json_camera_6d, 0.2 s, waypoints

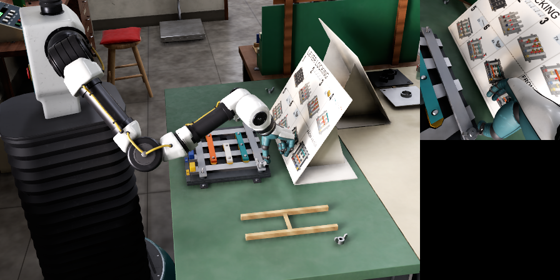R 199 49 1511, 5 86 51, 78 -36 52, 52, tips 16 17 124, 24 84 125, 6 84 125, -10 40 66, -21 39 59. Base. Camera 877, -5 -86 -51
{"arm": {"position": [0.199, 0.049, 1.511], "rotation": [-0.624, -0.373, 0.687, 0.780, -0.355, 0.516], "gripper": 0.052, "thumb": [0.016, 0.017, 0.124], "index": [0.024, 0.084, 0.125], "middle": [0.006, 0.084, 0.125], "ring": [-0.010, 0.040, 0.066], "little": [-0.021, 0.039, 0.059]}, "base": [0.000, 0.000, 0.000]}

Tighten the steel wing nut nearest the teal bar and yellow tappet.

{"arm": {"position": [0.192, 0.055, 1.503], "rotation": [-0.603, -0.383, 0.699, 0.796, -0.345, 0.498], "gripper": 0.057, "thumb": [0.011, 0.012, 0.124], "index": [0.024, 0.084, 0.125], "middle": [0.006, 0.084, 0.126], "ring": [-0.010, 0.040, 0.066], "little": [-0.021, 0.039, 0.059]}, "base": [0.000, 0.000, 0.000]}
